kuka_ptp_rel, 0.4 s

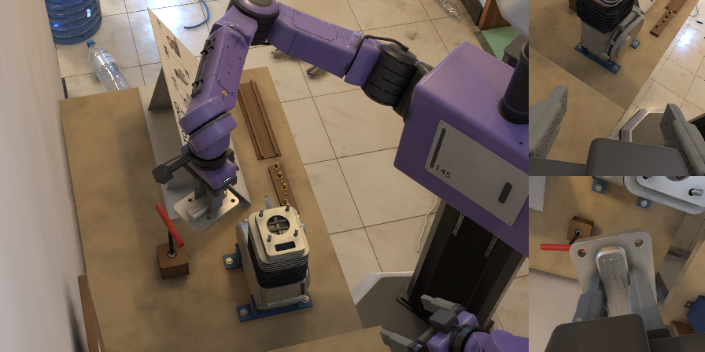R joints 124 65 71 101 63 123 -3, 484 -334 360, 0 0 -100, 10 100 0, 25. L joints 104 65 71 124 -29 -52 -49, 395 63 282, -10 -80 -59, -99 13 0, 94. Torso joints 755. Base. Camera 1100 268 1592, -47 -37 -80, -66 75 5

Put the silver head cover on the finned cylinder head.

R: PTP_REL {A1 1.70, A2 -0.80, A3 0.46, A4 5.64, A5 2.58, A6 -0.39, A7 -10.01}
R: GRIP(17.5)
